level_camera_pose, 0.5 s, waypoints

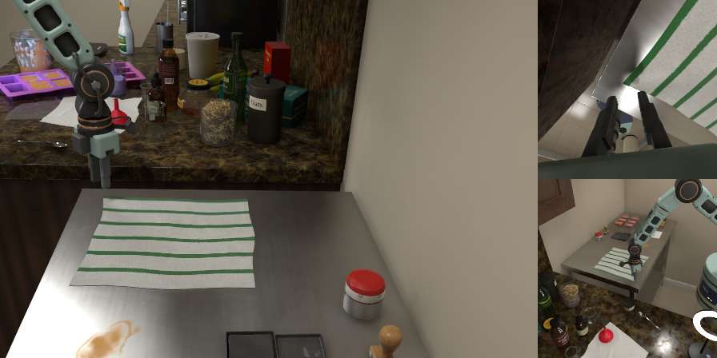R -317 545 996, 0 100 0, 75 0 -66, 27. Camera 576, 3 45 89, 100 -6 0
R421636499500600500575500434027

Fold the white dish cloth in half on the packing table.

R422646501500600500575500433027
